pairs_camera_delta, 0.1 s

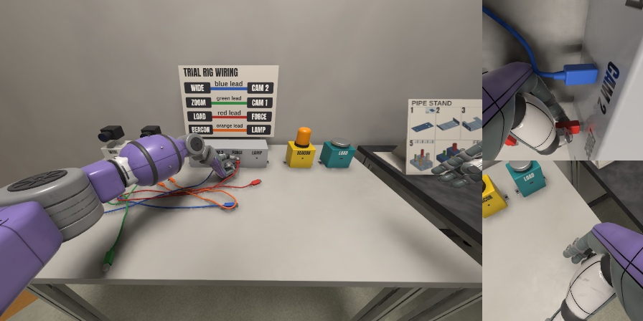R 347 15 259, -66 61 44, 62 11 78, 96, tips 15 -12 123, 21 106 124, 4 106 125, -13 107 122. L -18 3 649, 79 -21 58, 8 -90 -43, 0, tips 13 -38 123, 16 -55 126, 7 -46 62, -10 -43 56. Base. Camera 391, 0 -85 -52

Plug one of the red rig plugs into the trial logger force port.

R: position x=+0 y=+0 z=+1 index index_x=+0 index_y=+0 index_z=+0 ring ring_x=+0 ring_y=+0 ring_z=+0 | L: position x=+1 y=-11 z=+5 rotation rx=+0.6 ry=-0.2 rz=-0.4 thumb thumb_x=+7 thumb_y=-30 thumb_z=-15 index index_x=+7 index_y=+36 index_z=-20 middle middle_x=+0 middle_y=+0 middle_z=+0 ring ring_x=+0 ring_y=+0 ring_z=+1 | base forward=+0 left=+0 turn_left=+0.0
